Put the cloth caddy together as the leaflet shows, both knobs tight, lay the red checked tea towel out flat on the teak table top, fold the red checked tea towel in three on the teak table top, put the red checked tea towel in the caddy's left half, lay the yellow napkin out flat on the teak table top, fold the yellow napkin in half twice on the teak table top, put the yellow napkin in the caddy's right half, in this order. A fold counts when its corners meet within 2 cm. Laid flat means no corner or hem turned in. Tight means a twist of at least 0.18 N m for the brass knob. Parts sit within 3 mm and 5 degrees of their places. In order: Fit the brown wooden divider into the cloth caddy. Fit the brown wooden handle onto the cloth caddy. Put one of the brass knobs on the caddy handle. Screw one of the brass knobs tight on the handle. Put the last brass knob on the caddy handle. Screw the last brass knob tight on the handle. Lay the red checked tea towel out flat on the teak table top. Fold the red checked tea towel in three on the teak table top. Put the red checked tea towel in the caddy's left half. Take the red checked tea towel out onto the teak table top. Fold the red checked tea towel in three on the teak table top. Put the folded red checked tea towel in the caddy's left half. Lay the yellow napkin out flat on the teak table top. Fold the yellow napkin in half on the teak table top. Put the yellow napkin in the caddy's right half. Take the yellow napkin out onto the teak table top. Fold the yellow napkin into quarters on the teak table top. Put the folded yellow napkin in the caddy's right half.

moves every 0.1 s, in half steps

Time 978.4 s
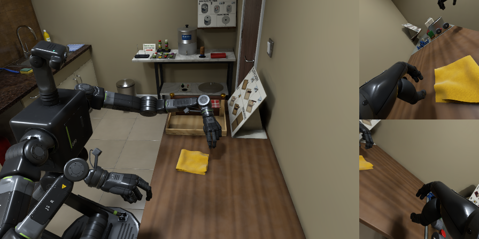C533 R457659388534594500594466498047t515515625i524578626m507578626r490540566l479539559e371656334 L529685487507594466482535592029t515475624i524432625m506431625r490460566l478461559e449657540

L499498502498504499500
hold
hold
hold
L495500497504502500500t500502500i500498500m500498500
L489500490507506499500t500503500i500496500m500497500
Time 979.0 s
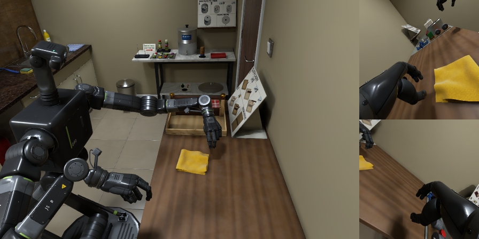C533 R457659388534594500594466498047t515515625i524578626m507578626r490540566l479539559e371656334 L528685487506594466484534592031t515476624i524431625m506430625r490460566l478461560e449656539

L485502481512512499500t500505500i500494500m500495500
L482504477513514500500t500503500i500497500m500498500
L482506475518518500500t500507500i500494500m500493500
L481510476520518501500t500503500i500498500m500498500
L482510475521520499500t500507500i500493500m500493500
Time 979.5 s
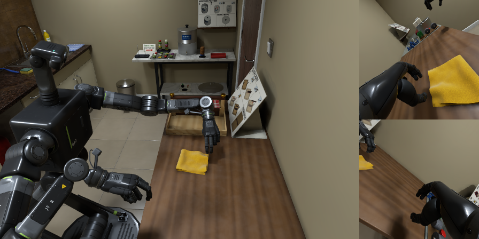C533 R457659388534594500594466498047t515515625i524578626m507578626r490540566l479539559e371656334 L524687482502598478496522597045t515483624i524423625m506423625r490460566l478461560e451653534

L482514479521520499500t500502500i500498500m500498500
L484514483521520499500t500507500i500493500m500493500
L487516486520520501500t500502500i500499500m500498500
L491518491516516499500t500507500i500494500m500493500
L492522494514512498500t500509500i500491500m500491500
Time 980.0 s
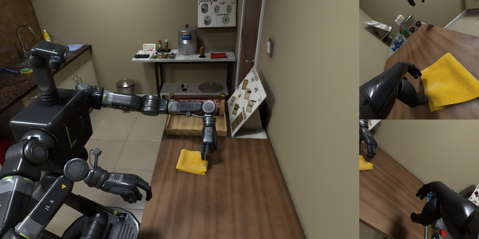C533 R457659388534594501594466498047t515515625i524578626m507578626r490540566l479539559e371656334 L521691477500600494512506599057t515489624i524417625m506417625r490460566l478461560e454647525

L492526498513508498500
L493526501510508498500
L495526502507504499500
L497522501
L499518502
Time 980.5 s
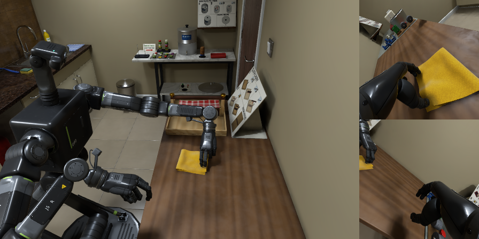C533 R457659388534594501594466498047t515515625i524578626m507578626r490540566l479539559e371656334 L520698477501600502517498599074t515497624i524409625m506409625r490460566l478461560e454647521

L496512503
L496504503
hold
hold
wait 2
L499500502
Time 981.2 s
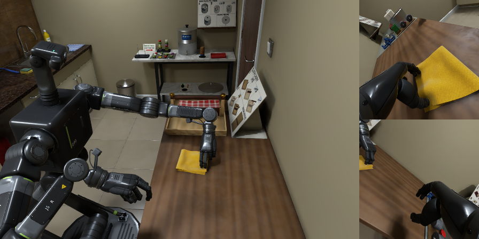C533 R457659388534594501594466498047t515515625i524578626m507578626r490540566l479539559e371656334 L520700477501600502517498599074t515497624i524409625m506408625r490460566l478461560e454648520

hold
Lm500500501
L497500501t500502500i500499500m500499501
L498500499500502500500
L498500499t500502500i500498500m500497500
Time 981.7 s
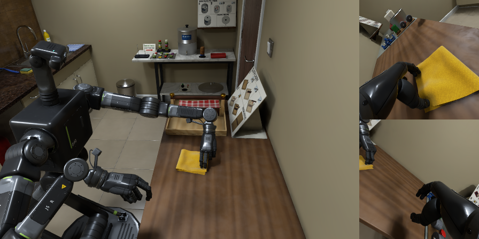C533 R457659388534594500594466498047t515515625i524578626m507578626r490540566l479539559e371656334 L520700477501600502518498598076t515499624i524408625m506409625r490460566l478461560e454647519

L496500498t500502500i500498500m500496500
L496500498501502498500i500498500m500495500
L496500500t501502500i500498500m500495500
L496500500500502500500t501502500i500498500m500495500
L496500498500502500500t500503500i500497500m500494500
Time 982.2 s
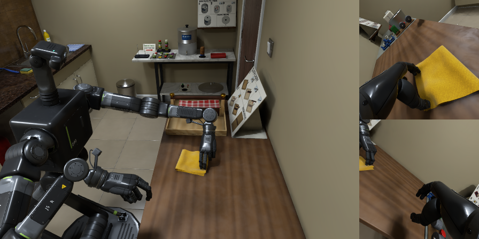C533 R457659388534594501594466498047t515515625i524578626m507578626r490540566l479539559e371656334 L520700476501600502519498598083t515502624i524405625m506404625r490460566l478461560e454648519

L496500498500504500500t500502500
L496500498t500503500i500497500m501494500
L496500500502502501500t500503500
L495500497t500504500i500498500m500495500
L495500497500502500500
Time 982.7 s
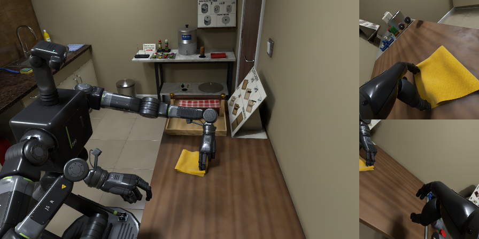C533 R457659388534594501594466498047t515515625i524578626m507578626r490540566l479539559e371656334 L519700475501600502521498598093t515507624i524401625m507398625r490460566l478461560e454647518

L496500498
Lm500499500
Lt501499500
Lm500500501
Lm500501501
hold
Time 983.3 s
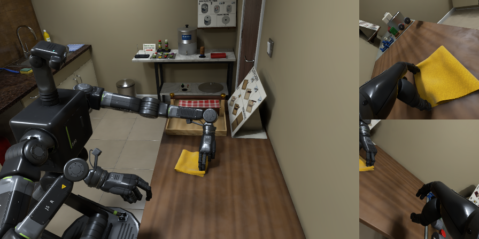C533 R457659388534594501594466498047t515515625i524578626m507578626r490540566l479539559e371656334 L519700475501600501521499598092t515507624i524400625m506399625r490460566l478461560e454647517

Lm500501500
Lm500502500
hold
L499496502
L498490504m500502500
L498480504503500499500
L498470504
L498466504501494498500t500497501i500501500m500501500
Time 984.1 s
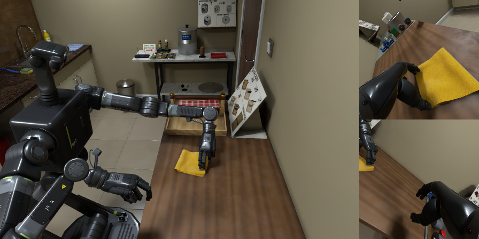C533 R457659388534594501594466498047t515515625i524578626m507578626r490540566l479539559e371656334 L519696475501600503521497598091t515506624i524400625m506400625r490460566l478461560e454647519

L496468507500486500500t500498500
L494472508500478500500t500498500e493524553
L494474508500472500500t500494501i500502501m500503500r500500499l501500499
L492476507500468500500t499497500i500504500m500504500r499500500l501500500
L490478506500468500500t500497500i500502500m500502500r500500499l500500499
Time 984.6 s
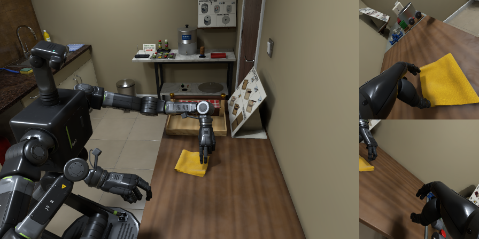C533 R457659388534594501594466498047t515515625i524578626m507578626r490540566l479539559e371656334 L518690477501600504500496600081t515501625i524404626m506404625r490460566l479461559e452652531

L487476507498468499500t500501499i500499499m500502500r500500501l500500501
L487478507498468499500i500499500m500501500
L485480508500468500500t500497500i500502500m500503500r500500499l500499500
L485482508500468500500t500498500m500502500r500500499
L483484507500468500500t500495500i500504500m500505500r500501500
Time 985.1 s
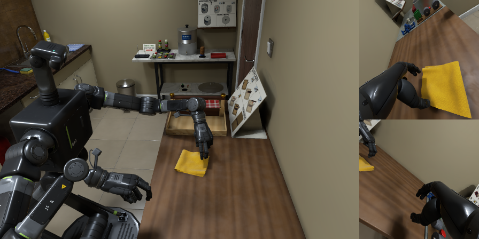C533 R457659388534594501594466498047t515515625i524578626m507578626r490540566l479539559e371656334 L515686478501600504472497596078t515499624i524406626m506407625r490460565l478460559e448657541

L482482509498468499500i500504500r500500501
L479484509498468499500t500496500i500504500m500505500l500501500e485508537
L477486509500468500500i500504500
L475490509499468502500t500495500i500501500r500500499
L475490509499468502500t500498500i500501500m500502500r500500499
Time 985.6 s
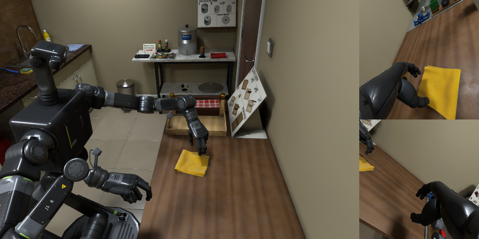C533 R457659388534594501594466498047t515515625i524578626m507578626r490540566l479539559e371656334 L510683480499600503447497584067t515493624i524411626m506412625r490460566l478461559e444660550

L477492510500470500500m500501500r500499500l501500500
L477494509500472500500t500496500i500503500m500503500r500500499
L479496509500476500500t499498500i500502500r500500501
L483496507500482500500i500504500
L489498503500488500500t500496500i500502500m500502500r499500500
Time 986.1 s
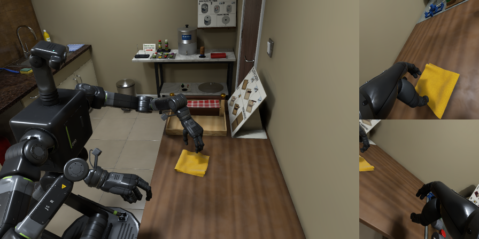C533 R457659388534594501594466498047t515515625i524578626m507578626r490540566l479539559e371656334 L506682482499600503430497572061t515491624i524414626m506415625r490460566l479461559e441662555

Lt500501500m500501500r499500500
Lt500501500i500501500r501500500
Lt500502500r501500500
Li500501500
B499500500
B490500500
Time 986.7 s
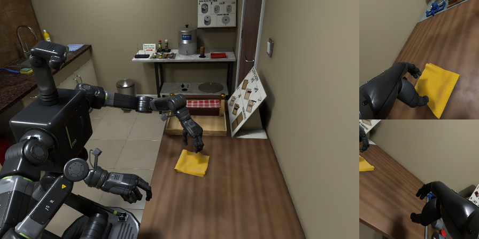C533 R457659388534594501594466498047t515515625i524578626m507578626r490540566l479539559e371656334 L505682482499600503429497571060t515491624i524415626m506416625r491460566l479461559e441662555

B476500500
B465500501
L487490504 B464500501
B475500500
hold
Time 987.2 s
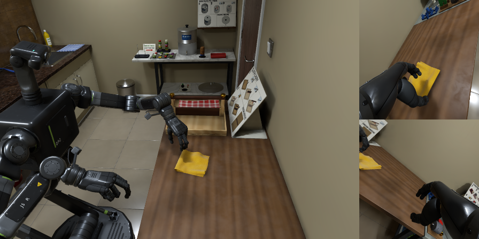C533 R439658390535594500594465498047t515515625i524578626m507578626r490540566l479539559e356656336 L487680484500600503429498571060t515491624i524415626m506416625r491460566l479461559e425662557

hold
hold
hold
hold
hold
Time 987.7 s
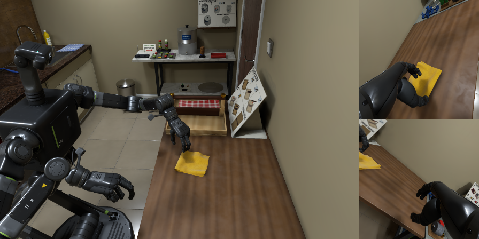C533 R442659389534594501594466498047t515515625i524578626m507578626r490540566l479539559e356656336 L490682484499600503429497571060t515491624i524415626m506416625r491460566l479461559e426662557

hold
hold
hold
hold
hold
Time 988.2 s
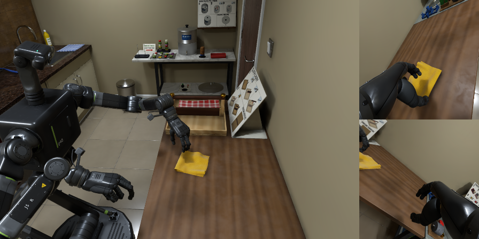C533 R442659389534594501594466498047t515515625i524578626m507578626r490540566l479539559e356656336 L490682484499600503429497571060t515491624i524415626m506416625r491460566l479461559e426662557

L497498501502496501500i500501500
L498500499501492503500t500499500m500501500
L500502496502486505500t500496500i500502500m500502500
L502504496503480506500t500498500
L501508494505476507500t500497500i500502500m500502500
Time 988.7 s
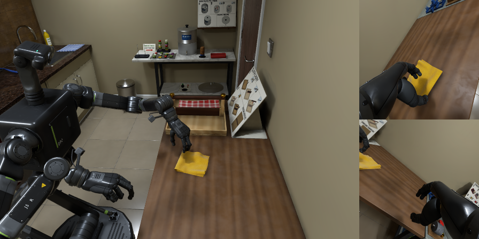C533 R442659389534594501594466498047t515515625i524578626m507578626r490540566l479539559e356656336 L491683483495600505422493562056t515488624i524417626m506418625r491460566l479461559e427662555

L501510494505476507500t500493499i500504499m500504499r499500498l500499498
L501512494504474509500t500499500i500501500m500501500r499500500l500499500
L501512494504474509500t500495500i500503500m500503500r500500499l500500499
L501516494506474510500t500502500i500500501m500500501r500500501l500500501
L502516496506474510500t500501500i500502500m500501500
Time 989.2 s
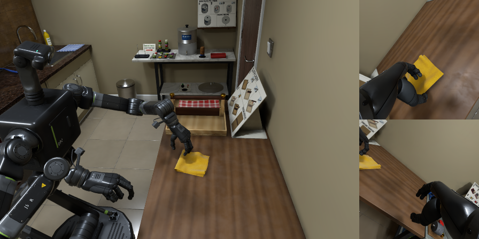C533 R442659389534594501594466498047t515515625i524578626m507578626r490540566l479539559e356656336 L491687482485599507411484543049t515484624i524420626m506421626r490460565l479461559e429662549

L501516498507472508500t500501500
L500518500505474507500
L500520500503480506500m500501500
L501522503503484506500
L499522502
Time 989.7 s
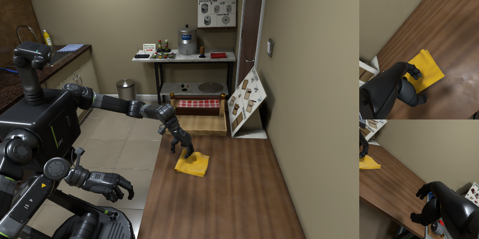C533 R442659389534594501594466498047t515515625i524578626m507578626r490540566l479539559e356656336 L491692482478597507406476525049t515485624i524421625m506422625r490460566l478461559e430663545

L497524501
L499526502
L499526502
L499522502
L499514502
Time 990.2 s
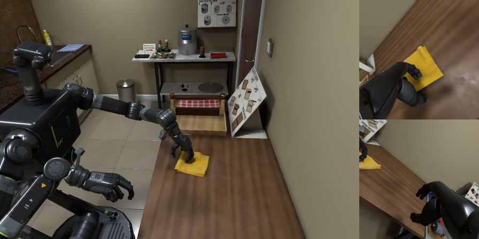C533 R442659389534594501594466498047t515515625i524578626m507578626r490540566l479539559e356656336 L491698481477597507406476525049t515485624i524421625m506422625r490460566l478461559e429666544

L499506502
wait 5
L498502504
hold
L496502503
hold
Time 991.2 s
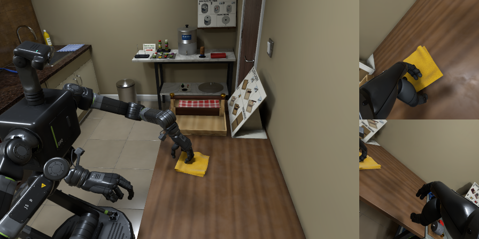C533 R442659389534594501594466498047t515515625i524578626m507578626r490540566l479539559e356656336 L491699481478597507406477525048t515485624i524422625m506422625r490460566l478461559e428667544

L496502503
L494504503
L491504504
L488504505500500500500m500499500
L488504505
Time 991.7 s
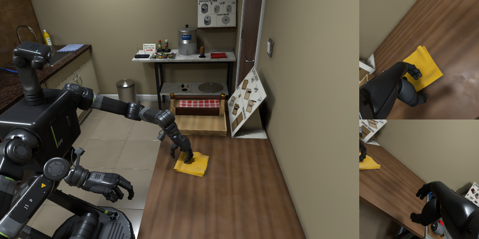C533 R442659389534594501594466498047t515515625i524578626m507578626r490540566l479539559e356656336 L490699482479597507406478525049t515485624i524421625m506421625r490460566l478461559e428667545

L484502505498498499500
L476502508499498497500
L470502509m501500500
L470502509501498498500i500501501
L470500509
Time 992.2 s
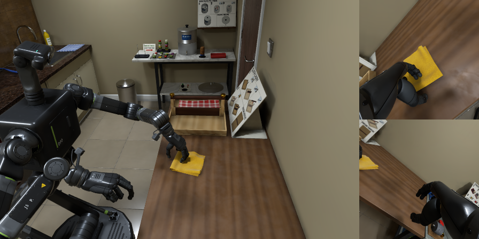C533 R442659389534594501594466498047t515515625i524578626m507578626r490540566l479539559e356656336 L484699483481598506405480524049t515485624i524421626m507421625r490460566l478461559e425669549

L470500509499498497500
L470502509m499501500
L469500507498498499500
L469500508498498499500i500501499
L469500508499498497500
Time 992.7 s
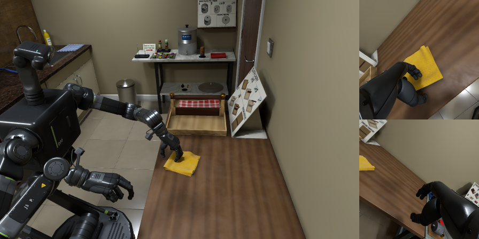C533 R442659389534594501594466498047t515515625i524578626m507578626r490540566l479539559e356656336 L477699485483599505404483523048t515485624i524422626m506422625r490460566l478461559e422672553

L471500508
L471500508501498498500
L471500508499498497500
L471502508499498497500
L471502508499498497500
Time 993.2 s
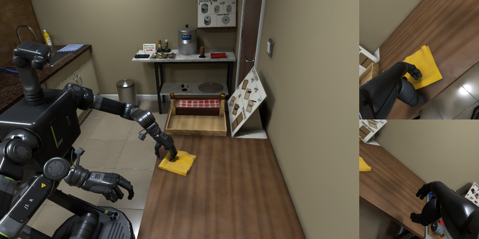C533 R442659389534594501594466498047t515515625i524578626m507578626r490540566l479539559e356656336 L471700486486599504403486521048t515485624i524422625m506422625r490460566l478461559e418674557

L470502509499498497500
L470502509499498497500
L470502509m500499500
L471500508499498497500
L471502508
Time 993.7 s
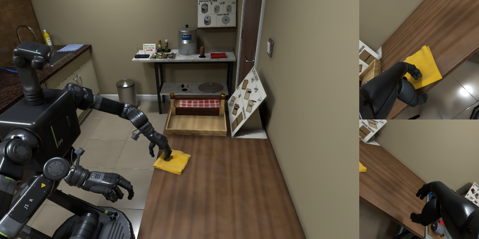C533 R442659389534594501594466498047t515515625i524578626m507578626r490540566l479539559e356656336 L464700488489599503403489520049t515485624i524422625m506421625r490460566l478461559e414675561

L469502507499498497500i500500501m501500500
L471502508
L474502507
L481502506501500498500m500501500
L487502504i500502499
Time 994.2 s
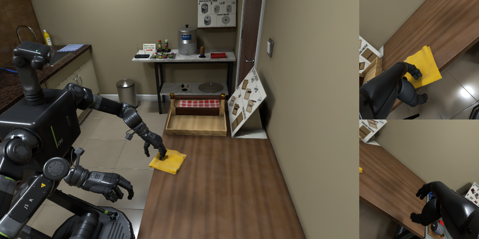C533 R442659389534594501594466498047t515515625i524578626m507578626r490540566l479539559e356656336 L458700489492600503402491519049t515485624i524420626m507421625r490460566l478461559e411677563

L489504503499500497500
hold
L496502503
Lm499500500
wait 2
L496504503498502495500i500501500m500499501
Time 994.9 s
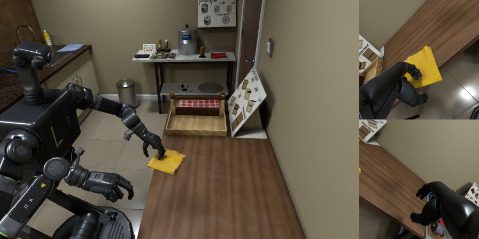C533 R442659389534594501594466498047t515515625i524578626m507578626r490540566l479539559e356656336 L457700489493600502402493519049t515485624i524421625m506422625r490460566l478461559e410677564

L493504505498504487500
L492506507497504485500m500498501
L492506507497504485500t500501500
L493508505497504485500i500499500
L491508504496506482500
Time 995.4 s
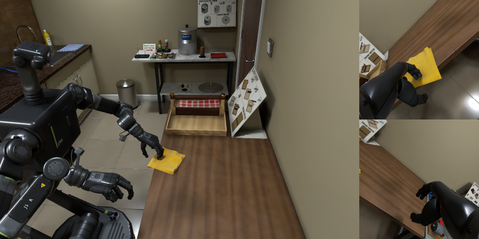C533 R442659389534594501594466498047t515515625i524578626m507578626r490540566l479539559e356656336 L456701490505600499403505522050t515485624i524422625m506420626r490460566l478461559e405678569

L494510503493506478500
L495512504492504476500m500501500
L495512504492504473500
L498512504490504472500
L498512504491504470500m500502499
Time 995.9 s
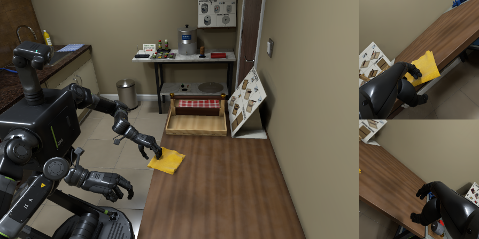C533 R442659389534594501594466498047t515515625i524578626m507578626r490540566l479539559e356656336 L455703490527596493407528525051t515486624i524421625m506419626r490460566l478461559e395680575

L498512504491504470500
L498512504491504470500
L498510504490504472500
L498510504490504472500m500502500e460504515
L501510503491506470500
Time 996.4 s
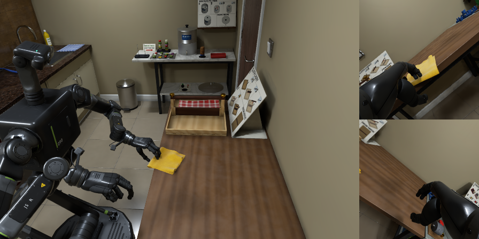C533 R442659389534594501594466498047t515515625i524578626m507578626r490540566l479539559e356656336 L455705491549586484418551524050t515486624i524421625m506421625r490460566l478461559e384682580

L499512502491506470500m500501500
L499512502491504470500
L498512504491504470500m500500501
L501512503492504473500t500497500i500503500m500502500
L502506501494502481500t500496500i500502500m500501500
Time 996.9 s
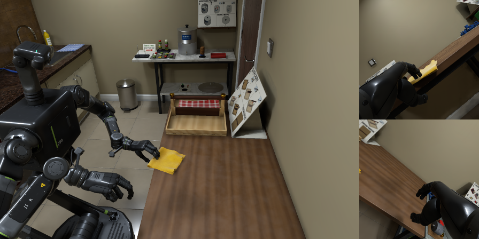C533 R442659390534594501594466498047t515515625i524578626m507578626r490540566l479539559e356656336 L455707491568569476434572523050t515486624i524421625m506420625r490460566l478461559e373685580

L504502500496500491500t500492499i500504500m500504499r500500498l501500498
L505498498497500496500t500496500i500505500m500505500r500500501l501500500
L507496499497500496500t500496500i500505500r500500501
L507496499497500496500i500505500m500504500r500500501
L505496498497500496500t500497500i500505500m500505500l500500501
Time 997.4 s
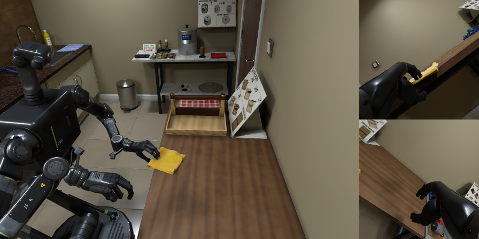C533 R442659390534594501594466498047t515515625i524578626m507578626r490540566l479539559e356656336 L456706490572565474439576521038t515479624i524426625m506425625r490460566l479461559e372687579

L505496498500500496500t500497500i500505500m500505500
L505496498500500496500t500497500i500505500m500505500
L504498500499500497500t500497500i500505500m500505500
Lt500501500i500501500m500501500
Lt500496499i499503499m500502499r500500499l500500499
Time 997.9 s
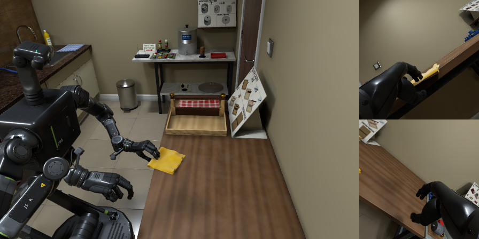C533 R442659390534594501594466498047t515515625i524578626m507578626r490540566l479539559e356656336 L457705490573562473441578520028t515474624i524431625m506431625r490460566l479461559e371687578

Lt500499500i500502500m500502500r500500499l500501500
Lt500498500i500502500m500502500
Lt500495499i500504499m500504499r500500498l500500499
Lt501489497i499508498m500507498r500500497l501500497
Lt500501500i500502500m500501500r500500501l501500500
Lt500499500i499503499m500502499r500500501l501500500
Lt499506502i500499500m500500501r500500502l500500502
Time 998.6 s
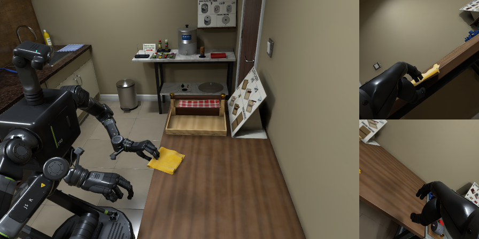C533 R442659389534594501594466498047t515515625i524578626m507578626r490540566l479539559e356656336 L457705490574562473441578520022t516470623i524433625m506433625r490460565l479461559e371687578

Lt500501501i500501500m500502500
L502502501t500496499i500504499m500504499r500499498l500499499
Lt500502500i500502500m500501500r500500501l500500501
L502500501t500504501i500499500m500499500r500500501l500500501
L504498502498502499500l500500501
L505494503499504497500t500505501i500497500m500497500
